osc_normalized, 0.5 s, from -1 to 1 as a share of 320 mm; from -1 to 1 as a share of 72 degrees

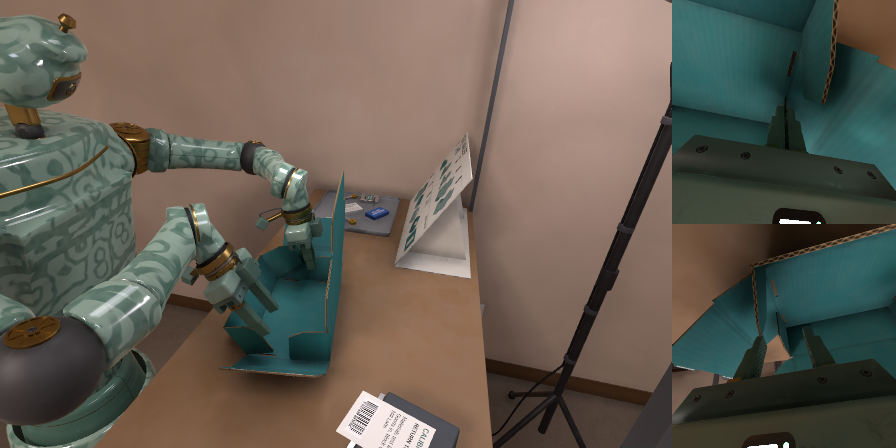R 513 -53 97, 54 1 -84, -2 100 0, 52. L 551 187 54, 20 0 -98, -1 100 0, 2. Base. Camera 694 -551 565, -10 88 -47, 99 12 0

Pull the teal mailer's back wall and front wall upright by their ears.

[-0.001, -0.019, -0.165, 0.006, -0.098, 0.000, 0.64, 0.000, 0.000, 0.000, 0.000, 0.000, 0.000, 1.00, 0.000, 0.000, 0.000]
